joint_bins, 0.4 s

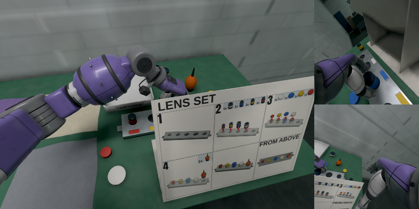R joints 29 125 34 115 113 -73 42, 411 -258 444, 0 0 -100, 100 0 0, 96, tips 15 -12 123, 21 106 124, 4 106 125, -13 107 122. L joints 77 32 -54 98 70 -70 -19, 506 27 70, 0 0 -100, -34 94 0, 60, tips 15 -9 125, 24 -84 125, 7 -84 125, -10 -40 66. Torso joints 426. Base. Head 12 50. Camera 163 16 484, 63 13 -77, 21 -98 0

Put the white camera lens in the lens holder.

128 128 128 128 128 128 128 255 128 128 128 128 128 128 128 128 128 128 128 128 136 128 132 132 133 119 133 161 128 128 128 128 128 128 128 128 128 128 128 128 128 128 128 128 128 128
